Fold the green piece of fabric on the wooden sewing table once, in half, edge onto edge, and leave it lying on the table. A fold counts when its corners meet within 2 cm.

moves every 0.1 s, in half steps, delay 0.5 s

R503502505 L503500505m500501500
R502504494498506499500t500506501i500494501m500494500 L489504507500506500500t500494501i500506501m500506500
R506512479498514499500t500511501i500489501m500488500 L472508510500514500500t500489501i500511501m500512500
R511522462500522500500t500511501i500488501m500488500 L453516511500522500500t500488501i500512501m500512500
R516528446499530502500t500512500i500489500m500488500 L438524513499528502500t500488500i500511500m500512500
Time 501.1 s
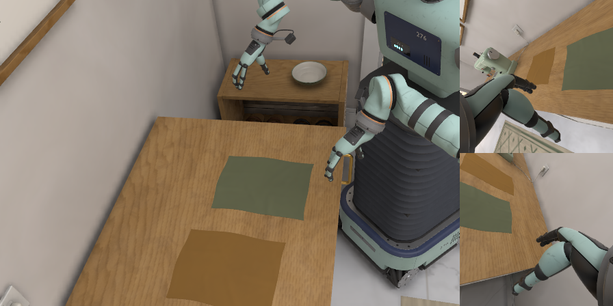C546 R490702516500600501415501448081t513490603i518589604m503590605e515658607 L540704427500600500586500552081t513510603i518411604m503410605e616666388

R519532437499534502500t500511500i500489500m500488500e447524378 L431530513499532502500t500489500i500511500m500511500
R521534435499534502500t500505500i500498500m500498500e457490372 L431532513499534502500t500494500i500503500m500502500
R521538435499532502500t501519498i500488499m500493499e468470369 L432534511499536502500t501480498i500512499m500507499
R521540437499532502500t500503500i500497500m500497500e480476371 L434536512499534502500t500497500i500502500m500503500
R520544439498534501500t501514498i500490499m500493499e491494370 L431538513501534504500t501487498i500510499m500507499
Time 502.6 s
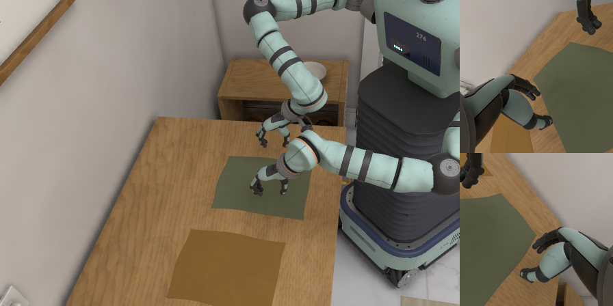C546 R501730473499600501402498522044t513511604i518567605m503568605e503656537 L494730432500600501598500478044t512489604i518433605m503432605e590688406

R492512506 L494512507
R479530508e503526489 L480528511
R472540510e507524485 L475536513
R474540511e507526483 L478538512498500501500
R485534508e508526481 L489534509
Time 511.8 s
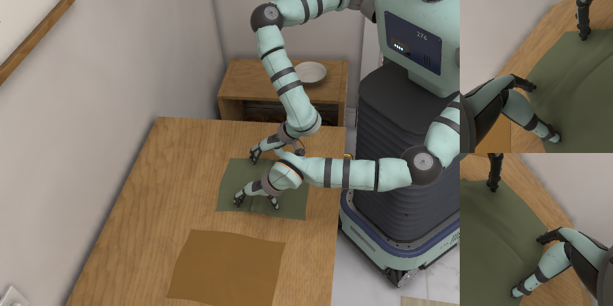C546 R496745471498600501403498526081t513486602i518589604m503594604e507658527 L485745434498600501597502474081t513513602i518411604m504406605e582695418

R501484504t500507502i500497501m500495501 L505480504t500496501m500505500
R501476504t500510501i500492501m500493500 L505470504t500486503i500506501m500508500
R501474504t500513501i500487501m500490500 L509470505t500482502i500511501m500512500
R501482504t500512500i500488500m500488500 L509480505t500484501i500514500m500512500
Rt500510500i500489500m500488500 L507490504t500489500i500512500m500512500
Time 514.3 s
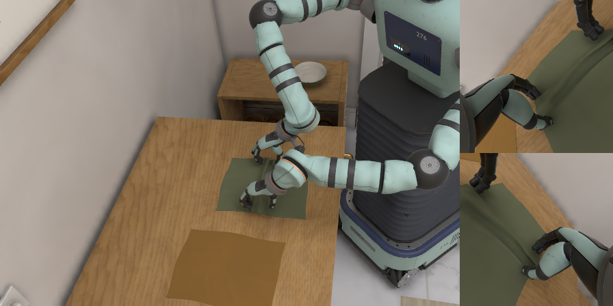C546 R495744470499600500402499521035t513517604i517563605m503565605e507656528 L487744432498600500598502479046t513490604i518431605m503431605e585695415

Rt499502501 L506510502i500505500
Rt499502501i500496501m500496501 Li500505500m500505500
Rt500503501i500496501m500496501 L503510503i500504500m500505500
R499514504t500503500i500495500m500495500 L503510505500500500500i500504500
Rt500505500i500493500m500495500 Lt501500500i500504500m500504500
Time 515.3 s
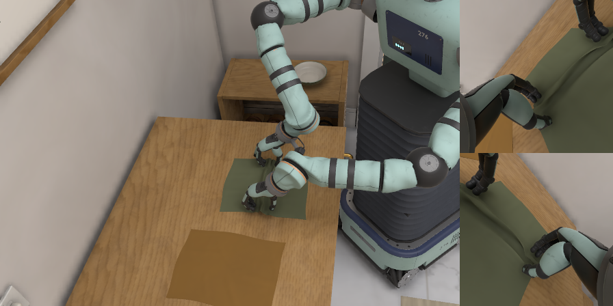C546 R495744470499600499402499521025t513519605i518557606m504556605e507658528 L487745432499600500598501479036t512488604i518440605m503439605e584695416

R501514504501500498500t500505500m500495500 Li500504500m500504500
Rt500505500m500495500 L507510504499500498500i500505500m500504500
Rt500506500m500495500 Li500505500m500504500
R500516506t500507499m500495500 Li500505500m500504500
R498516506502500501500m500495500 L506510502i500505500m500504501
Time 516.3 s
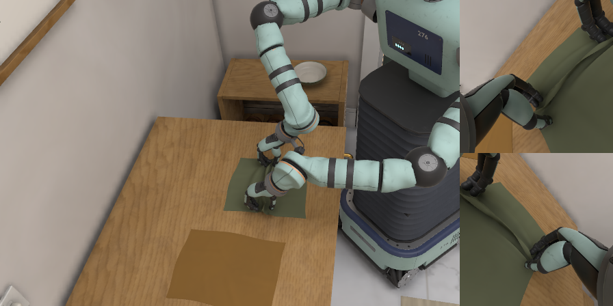C546 R496744470501600499402501521006t513528605i518552605m504540605e507658528 L487744432499600501598501479026t513489604i517449606m503452605e584695416

Li500505498m500504500
Ri499496499 Li500503500
R498514506t501513495
hold
Lt500492500i500499500
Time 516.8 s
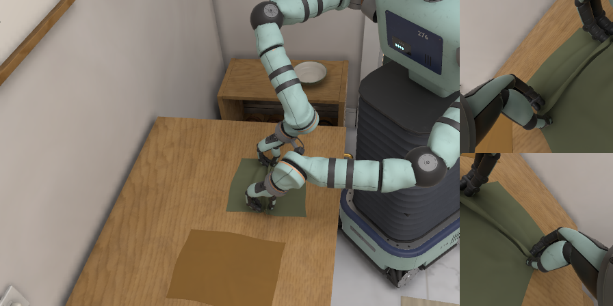C546 R495745470501600500402501521000t513533604i518547604m503541605e507658528 L487745432500600500598500479017t513488604i517458605m504459605e584695416

L510510503t500487499i500502499m500501500
L514510502t501482498i499505498m500503499
L515510500t501483497i499506497
L515510500t501486497i499506497
L516510503t501489498
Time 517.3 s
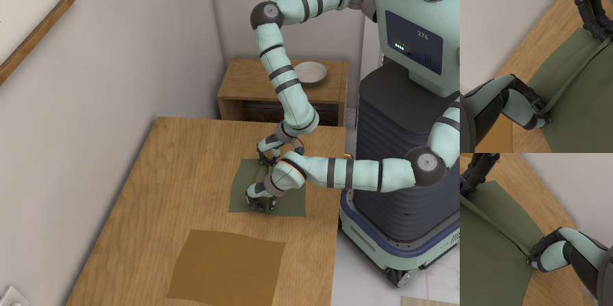C546 R495745470500600500402501521000t513533604i517547604m503541604e507658528 L487745432501600500598499479012t513487604i517462604m504463604e583695416

L516508503
L512508502i501507497
R500512506 L508506500m501502499
R500510506
L506504502t501490497i501508496
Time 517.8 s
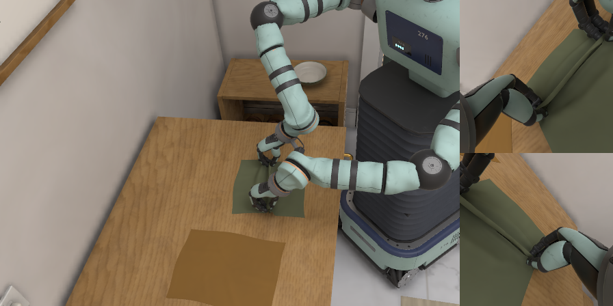C546 R495745470500600500402501521000t513533604i517547604m503541604e507658528 L490745432500600500598500479000t512475603i515463603m503465604e586696414

R501508504
R501506504 L505502504
Lt500489497i498507497
R501502504 L505498504i497506497
R501498504500498500500 L507494506500498500500
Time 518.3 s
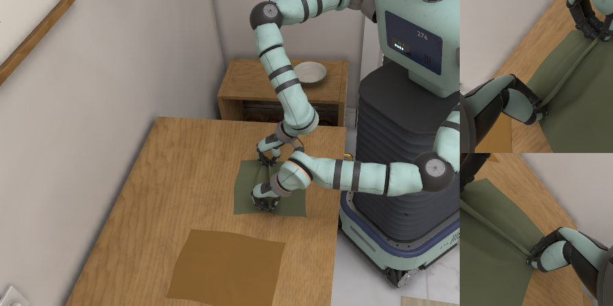C546 R495745470500600500402501521000t514533604i517547604m503541604e507658528 L490745431500600500598500479000t513474604i515463604m504464604e587696413

R501492504500496500500 L505488506500496500500i501507497
R503480505500492500500 L505478504500492500500i501507497
R503470503499490502500 L507468504499490502500
R503468503499488502500 L507464506499490502500
R503470503501490502500 L505468506499490502500e484484506
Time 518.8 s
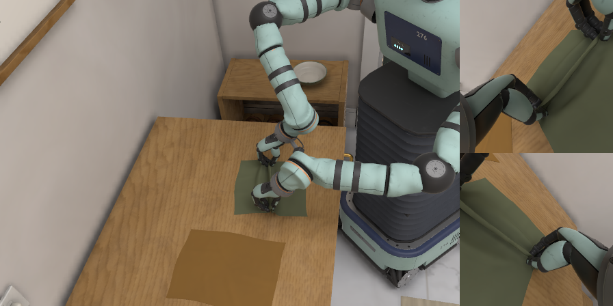C546 R495744470501600500402501520000t514534604i517547604m503541605e507657529 L491744431500600500598500480000t513475604i515464603m504465604e587696413

R503482505 L503482505
hold
hold
hold
hold
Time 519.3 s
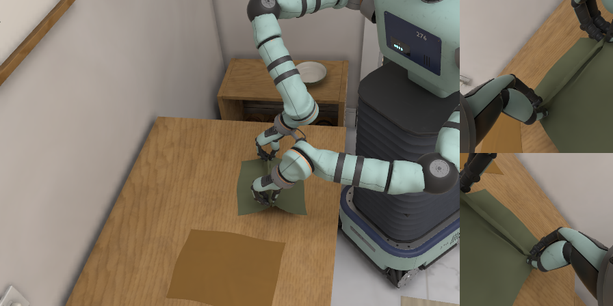C546 R495737470499600500401499512000t514535604i517547604m503541605e506652531 L491737432499600500599501487000t514475604i518464603m504465604e588693411

R501498504 L503496505
R493476504499500502500 L496472505499500502500
R484450504501500504500 L488448507501500504500
R484438506500500506500e504482501 L485436508500500506500
R483438507500500508500e504484499 L487436509500500506500
R486444506502500509500e505486497 L488442507500500506500
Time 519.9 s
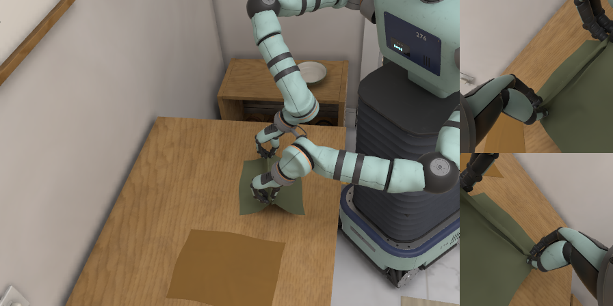C546 R495736470499600500401499511000t514535604i517547604m503541605e506650531 L491736431499600500599501489000t514475604i518464603m504465604e588691410

R491452503502500507500 L492452506502500507500
R499460502501500504500 L501458502502500507500
R512468502501500504500 L514466502500500506500
R524488503500500506500 L527486502498500506500
R533508502500500506500 L533508502501500504500
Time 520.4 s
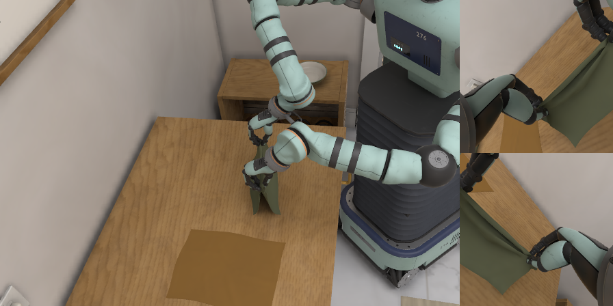C546 R490721471493600500401493511000t514535604i517547604m503541605e507641535 L486721432494600500599506489000t514475604i518464603m504465604e585685409

R534526500501500504500 L533526502501500504500
R532538499501500504500 L534536500501500504500
R538546499503500505500 L537544501501500504500
R544550499502500507500 L544548501500500506500
R548550500500500508500e520542441 L548548500500500506500
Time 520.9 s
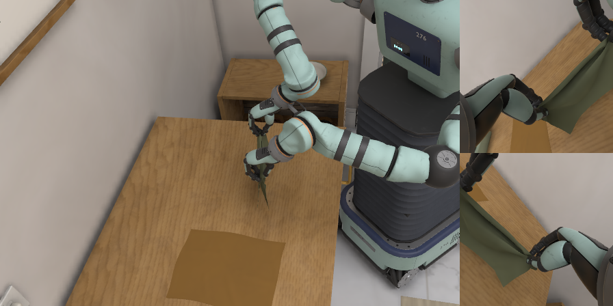C546 R493713471487599501401487511000t514535604i517547604m503541605e510634534 L489713432487599501599513489000t514475604i518464603m504465604e589684405

R549548498500500508500e524540442 L551548498500500506500
R551546498500500506500e525546443 L550548500502502507500
R551544498500500506500 L550546500502502507500
R551542498502500509500e536542444 L550544500500500506500
R549538498502500509500e542540444 L550540500500500506500
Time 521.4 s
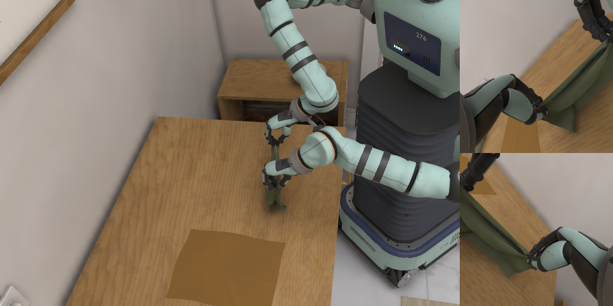C546 R502724470482598502402482511000t514535604i517547604m503541605e512639525 L498724430482598502598519490000t514475604i518464603m504465604e598691402

R544532499500500506500e533540458 L546534501500500506500
R540528499501500504500 L539528501500500506500
R533522502501500504500 L533522502501500504500
R527518502501500504500 L528518504501502502500
R516510501 L517510505
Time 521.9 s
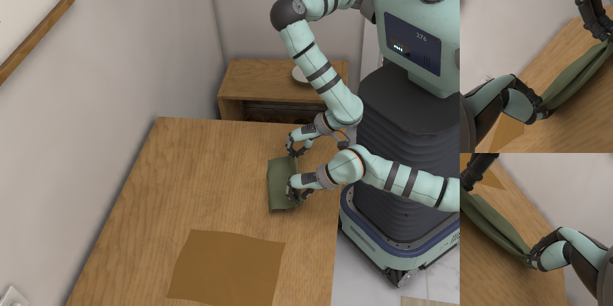C546 R517737468473596503404473510000t514535604i517547604m503541605e523647507 L513737429473596503596527490000t514475604i518464603m504465604e617703398

L507504504500500500500
hold
hold
Rt500511496 Li498506497
Rt499506497i500498499m501500499 Lt500492498i499501499m499497500
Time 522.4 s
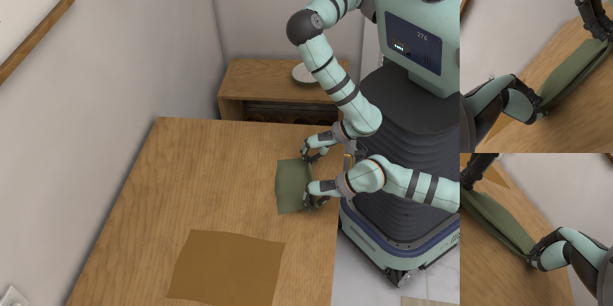C546 R524742467469595504405469510000t514535604i517547604m503541605e530651501 L520742428469595503595531490000t514475604i518464603m504465604e626707399

Rt499496500i501503500m500508500 Lt499497500i500490502m499488502
Rt498490501i501507501m500512501 Lt499501501i501483503m499486502
Rt498488501m500512501 Lt499503501i500483501m500484501
Rt499492501 Li500490500m500490500
Rm500503500
Lt500501500
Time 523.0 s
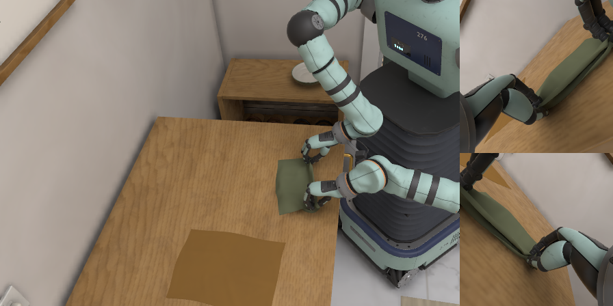C546 R525742467469595504405469510000t514535604i517548604m503542605e530652501 L520742428469595503595531490000t514474604i518463604m504464604e627707399

R503500503498500499500t500498500i500502500m500502500 Lt500502500i500498500m500498500
R505502504498500491500 L505504506498500491500t500502500m500498500
R508504502497500480500m500501500 L509504505497500480500t500502500
R518506503496500478500 L520506504497500476500
R531508501498500479500 L532506503498500479500
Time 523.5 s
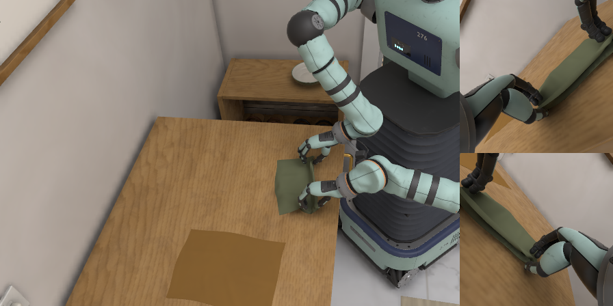C546 R525742467469595504405469510018t513524605i518554605m503555605e530652501 L520742428469595503595531490017t512476605i518446605m503445605e627707399

R547506497498500485500 L548504502499500483500
R557500496498500491500t500497500i500503500m500502500 L557500498499500489500t500503500i500497500m500497500
R555488498499500496500t500496500i500504500m500504500 L553490497t500504500i500496500m500496500
R542476500 L542474500
R531454501 L533454502
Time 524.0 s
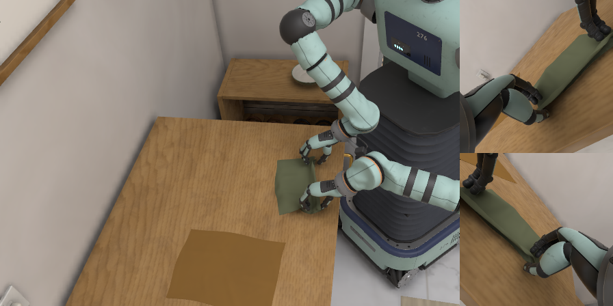C546 R528743467482598502402482510022t512522604i518556605m503557605e526652504 L523743428482598502598518490022t512478604i518444605m503443605e624704397

R525434501e500468506 L524436503
R518428501 L515428505
R511436503 L511434503
R508462502 L507460504
hold
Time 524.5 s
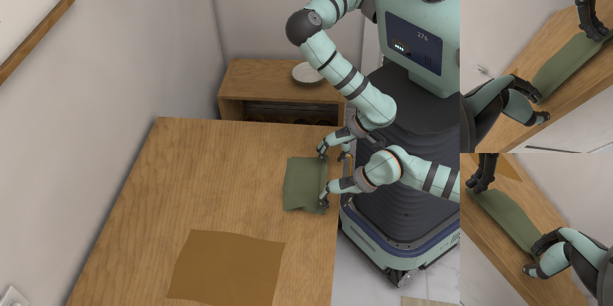C546 R541737465488599501401488511029t512519604i518560605m503560605e530649501 L537737426488599501599512490029t512481604i518440605m503440605e633696392

L501500504
hold
hold
L503500505
L504500507
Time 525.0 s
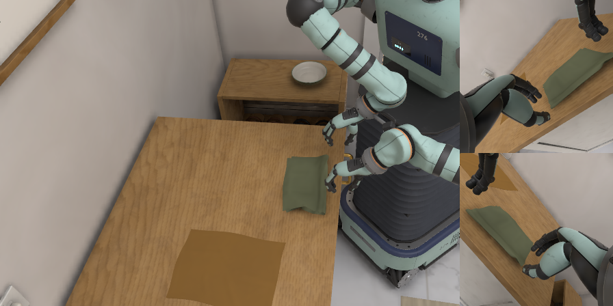C546 R544724465488599501401488510029t512519604i518560605m503561605e530639504 L540724426488599501599512490029t512482604i518440605m503439605e634686388

hold
hold
L482508511499498498500t500501500i500499500m500499500
L461516520499492496500t500507500i500493500m500493500
L443526525500484494500t500509500i500491500m500491500
R501500504 L432536526498480491500
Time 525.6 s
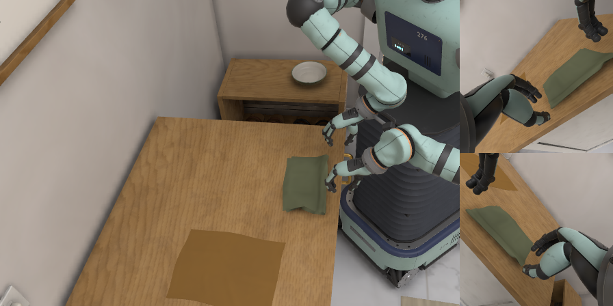C546 R544724465488599501401488510029t512519604i518560605m503561605e531639504 L540724426488599501599512490029t512482604i518440605m503439605e634686388

L432542526498480491500
L441546524500482494500
L456548520499488496500
L473546513499494496500
L487538509
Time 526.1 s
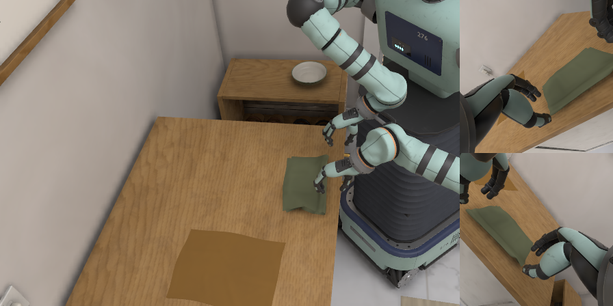C546 R544724465488599501401488510029t512519604i518560605m503561605e531639504 L532728429491600501600509496040t512487605i518434605m503434605e624691391

L496528505
L501522504
L503514503t501502500i500498500m500498500
L503508503t501508500i500492500m500492500
Lt501513500i500490500m500488500
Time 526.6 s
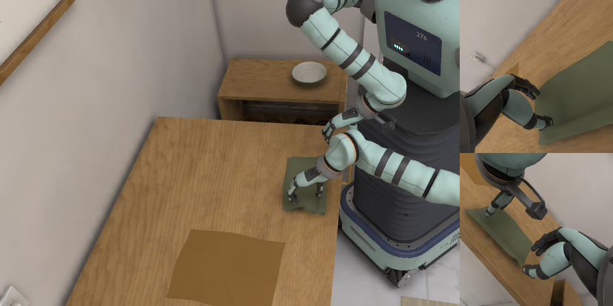C546 R544724465488599501401488510029t512519604i518560605m503561605e531639504 L517740433499600500600501509047t512490604i518431605m503430605e608699400

Lt501514500m500488500
Lt501512499m500490500
Lt501509499
hold
hold
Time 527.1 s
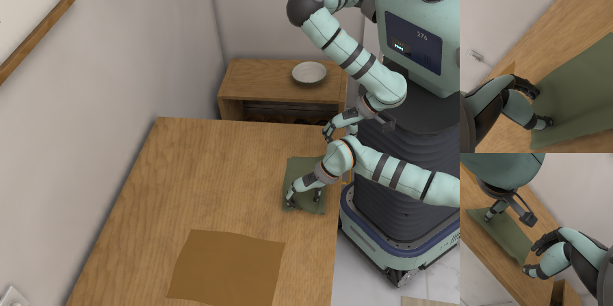C546 R544724465488599501401488510029t512519604i518560605m503561605e531639504 L516744434498600500600502510054t512493604i518426605m503427605e607702402

Lt500498500i500503500m500501500
Lt500489501i499508501m500505500
Lt501479501i499513501m500508500
Lt501478500i499512500m500508500
L501506502t501486500i500506500m500504500
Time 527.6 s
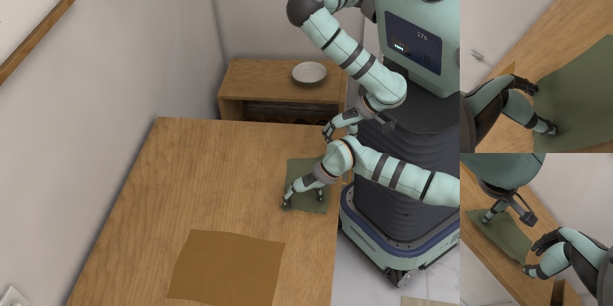C546 R544724465488599501401488510029t512519604i518560605m503561605e531639504 L516744434498600500600502510070t513502605i518421605m503418605e607702402

L501494502t501493499i500502499m500504500
L503476503i500502499m500505500
L510452501499500504500t500497499i500504499m500507500
L520434497498504506500t500505499i501496500m500502500
L536430490500508508500t500511499i501489500m500494500
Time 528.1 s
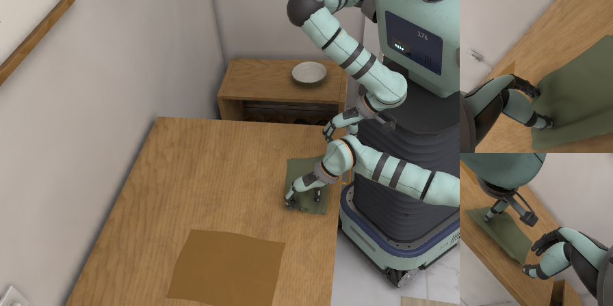C546 R544724465488599501401488510029t512519604i518560605m503561605e531639504 L516744434499600500600501510047t512490606i517434606m504426605e607702402

R503502503 L553438483500512508500t500516500i500484500m500488500
L564450475500514506500i500489500
L564464475500512506500
L541480487499508504500
hold
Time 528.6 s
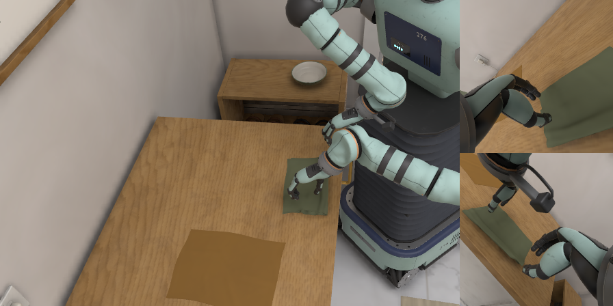C546 R544724465488599501401488510029t512519604i518560605m503561605e531639504 L519733432495600499600505508041t513487604i518434605m504432605e609697398

hold
hold
hold
hold
L485506481501504504500
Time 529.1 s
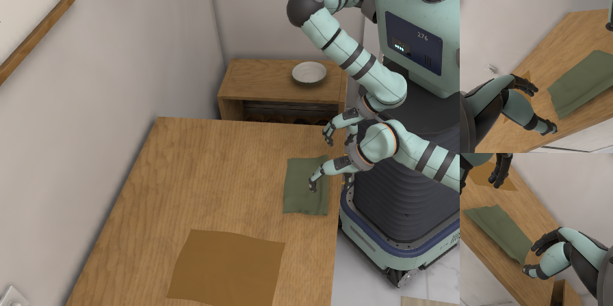C546 R544724465488599501401488510029t512519604i518560605m503561605e531639504 L532722426489599500599511498068t513501604i518421605m504421605e625689390

L465512456502510509500
L453516440503514511500
L444518429502514513500
L441520424502514515500
L439518423501516517500
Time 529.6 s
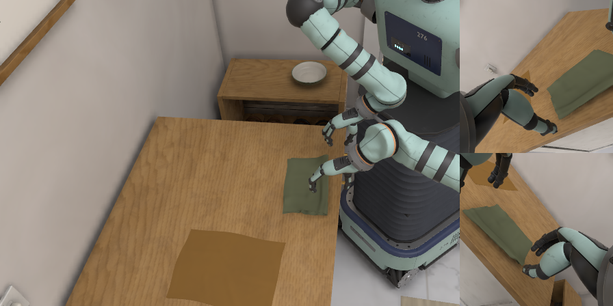C546 R544724465488599501401488510029t512519604i518560605m503561605e531639504 L530723424488599500599512497068t513501604i518421605m504420605e626689390

L441516424501516517500
L443516426501514517500
L451514440502510515500
L465510456501508511500
L483504480498506506500
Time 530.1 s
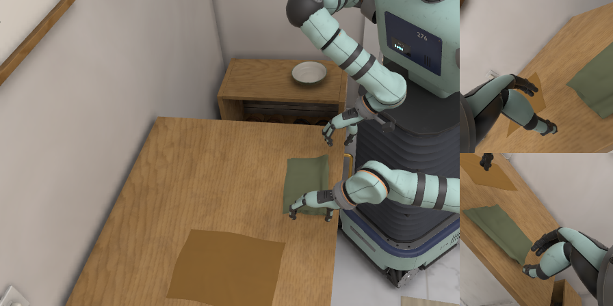C546 R544724465488599501401488510029t512519604i518560605m503561605e531639504 L514728404477597506596524483068t513501604i518421605m504420605e622691391

hold
L505496506
hold
hold
hold
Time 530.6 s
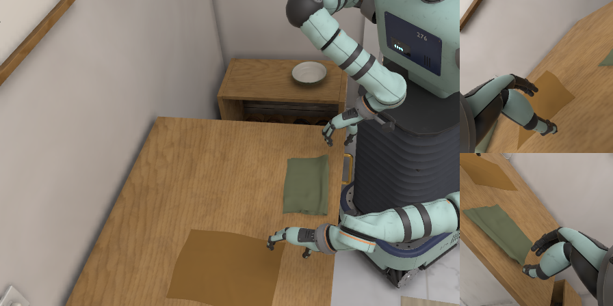C546 R544724465488599501401488510029t512519604i518560605m503561605e531639504 L502732389468594511591534474068t513501604i518421605m504420605e611695396

L501496502
hold
L503496503
hold
hold
hold
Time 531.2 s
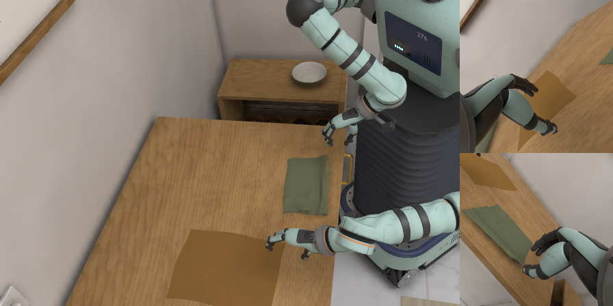C546 R544724465488599501401488510029t512519604i518560605m503561605e531639504 L502732389468594510590534473068t513501604i518421605m504420605e610695397

hold
hold
hold
hold
hold
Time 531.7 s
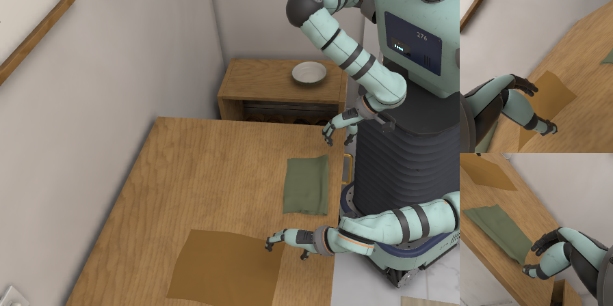C546 R544724465488599501401488510029t512519604i518560605m503561605e531639504 L501732388468594510590534473068t513501604i518421605m504420605e609695397

hold
hold
hold
hold
hold
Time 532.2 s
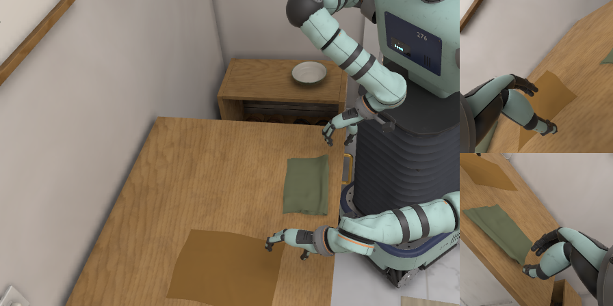C546 R544724465488599501401488510029t512519604i518560605m503561605e531639504 L501732388468594510590534473068t513501604i518421605m504420605e609695397

done
